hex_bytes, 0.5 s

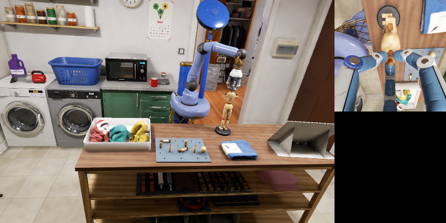R 520 476 1426, -4 100 -1, -47 -3 -88, 10, tips 0 -13 146, 12 7 146, -10 6 146. Base. Camera 860, 3 44 90, 100 -7 0

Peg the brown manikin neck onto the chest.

8097FF847800800800FFF800800800800800800800800800800800800
